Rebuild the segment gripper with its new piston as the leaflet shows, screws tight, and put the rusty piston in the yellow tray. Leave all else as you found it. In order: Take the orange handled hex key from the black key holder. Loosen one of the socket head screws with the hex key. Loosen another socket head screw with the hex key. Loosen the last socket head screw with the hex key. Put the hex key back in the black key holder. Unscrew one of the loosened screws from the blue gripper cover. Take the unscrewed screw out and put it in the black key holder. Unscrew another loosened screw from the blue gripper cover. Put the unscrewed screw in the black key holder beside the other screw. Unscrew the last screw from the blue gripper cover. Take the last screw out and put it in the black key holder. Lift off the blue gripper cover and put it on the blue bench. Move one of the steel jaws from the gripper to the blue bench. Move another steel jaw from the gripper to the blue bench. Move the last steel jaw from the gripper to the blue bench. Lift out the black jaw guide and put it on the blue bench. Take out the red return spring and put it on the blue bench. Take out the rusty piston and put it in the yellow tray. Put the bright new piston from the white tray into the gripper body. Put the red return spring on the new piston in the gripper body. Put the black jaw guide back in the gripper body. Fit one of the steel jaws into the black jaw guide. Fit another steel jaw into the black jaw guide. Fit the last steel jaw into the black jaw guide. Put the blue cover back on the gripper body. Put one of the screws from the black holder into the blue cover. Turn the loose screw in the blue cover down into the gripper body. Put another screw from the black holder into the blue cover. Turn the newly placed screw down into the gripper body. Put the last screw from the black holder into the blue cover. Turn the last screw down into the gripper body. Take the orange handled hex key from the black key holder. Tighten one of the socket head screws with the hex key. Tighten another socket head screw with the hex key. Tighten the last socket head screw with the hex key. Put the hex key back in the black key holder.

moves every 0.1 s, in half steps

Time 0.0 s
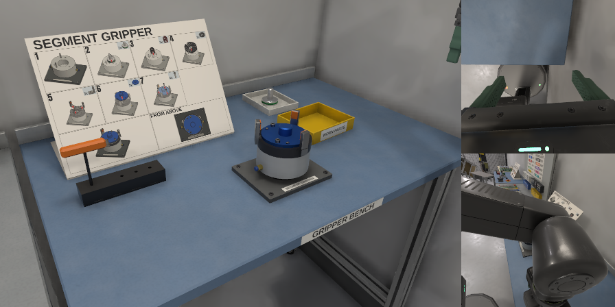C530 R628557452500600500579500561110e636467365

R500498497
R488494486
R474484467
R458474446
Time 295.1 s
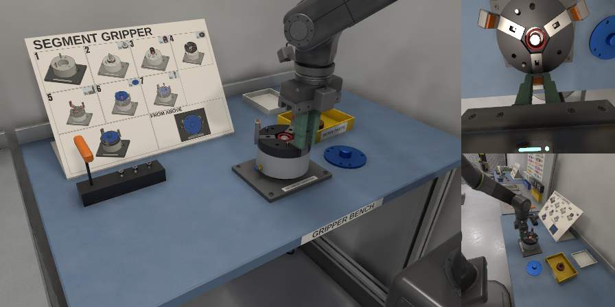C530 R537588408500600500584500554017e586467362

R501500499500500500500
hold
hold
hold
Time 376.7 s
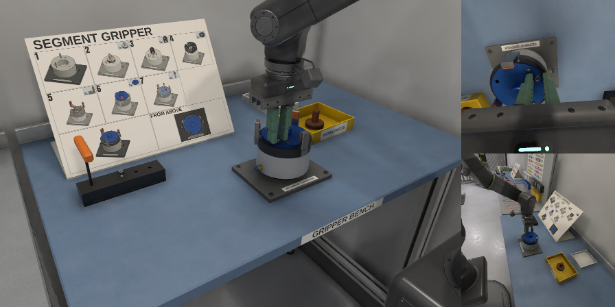C530 R524588412500600500419500442015e577470365

R501498499500418500500
R503498500500460500500
hold
hold
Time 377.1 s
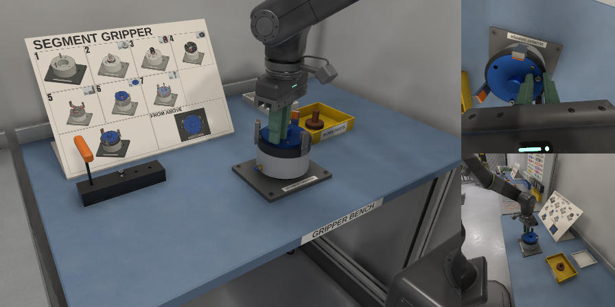C530 R524588412500600500438500422015e577470365

hold
R501500499500500500484
hold
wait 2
R500498500
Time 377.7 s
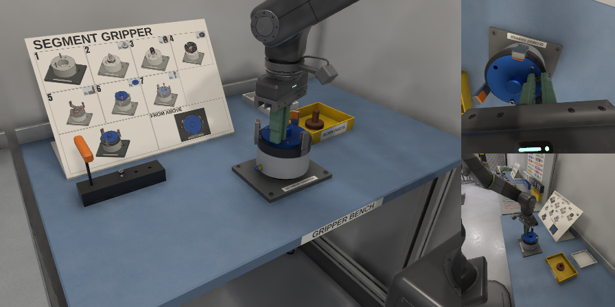C530 R524588412500600500438500422009e577470365

hold
R500498500500524500500
R500498500500566500500
R500498500500594500500
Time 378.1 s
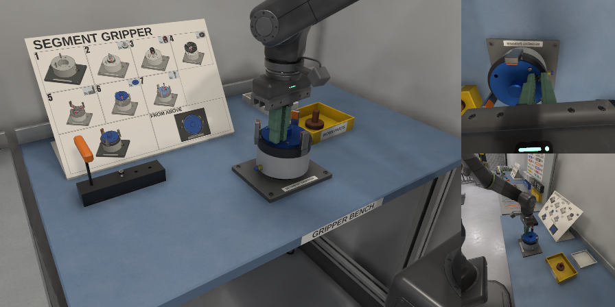C530 R524588412500600500417500445009e577470365

R500498500500604500500
R500498500501608501500
R500498500501608501500
R500498500500606500500
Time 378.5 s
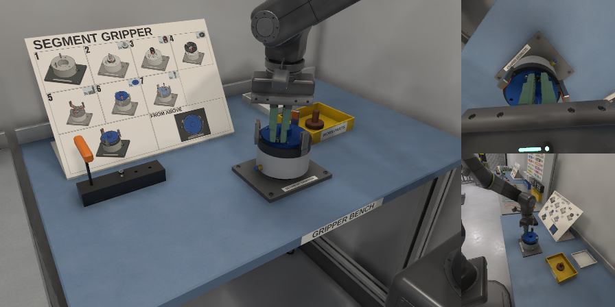C530 R524588412500600500401500511009e577470365

R500498500500606500500
R500498500500606500500
R500498500500606500500
R500498500500606500500
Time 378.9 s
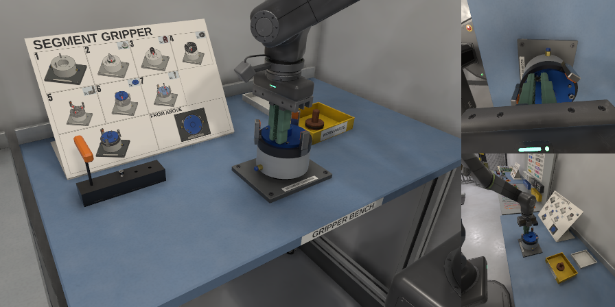C530 R524588412500600500445500584009e577470365

R500498500501606501500
R500498500501606501500
R500498500499606501500
R500498500499606501500
